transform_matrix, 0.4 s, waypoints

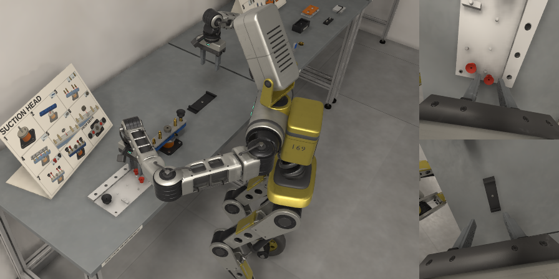R 341 -298 1053, 0 0 -100, 93 -37 0, 60. L 486 188 880, 0 0 -100, 93 -36 0, 36. Base. Camera 3 1228 2118, 15 -71 -69, -97 -25 5
right matrix: 0.367 0.930 -0.002 0.341 0.930 -0.367 0.004 -0.298 0.003 -0.003 -1.000 1.053; gripper: 0.060
left matrix: 0.357 0.934 -0.004 0.486 0.934 -0.357 0.003 0.188 0.002 -0.005 -1.000 0.880; gripper: 0.036
base: 0.000 0.000 0.000

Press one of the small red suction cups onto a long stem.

left matrix: 0.357 0.934 0.004 0.486 0.934 -0.357 -0.002 0.188 0.000 0.004 -1.000 0.878; gripper: 0.011
